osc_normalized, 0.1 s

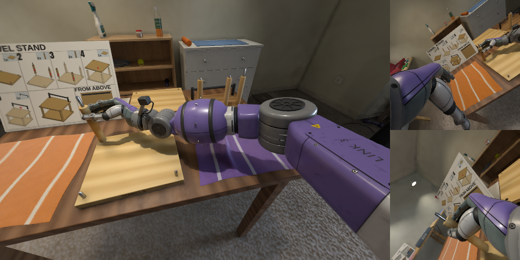R 625 211 125, -17 99 -1, 98 17 5, 16, tips 16 29 124, 20 61 125, 4 61 125, -12 61 121. L 343 422 292, 0 0 -100, -100 0 0, 96, tips 15 12 123, 21 -106 124, 4 -106 125, -13 -107 122. Base. Head -12 40. Camera 227 -18 349, 75 -16 -64, -21 -98 0

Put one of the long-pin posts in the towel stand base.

[0.001, -0.001, -0.009, 0.000, 0.000, 0.000, 0.97, 0.000, 0.000, 0.000, 0.000, 0.000, 0.000, 0.000, 0.000, 0.000, 0.000, 0.000, 0.000, 0.000, 0.000, 0.000, 0.000, 0.000, 0.000, -1.00, 0.000, 0.000, 0.000, 0.000, 0.000, 0.000, 0.000, 0.000, 0.000, 0.000, 0.000, 0.000, 0.000, 0.000, 0.000, 0.000, 0.000]
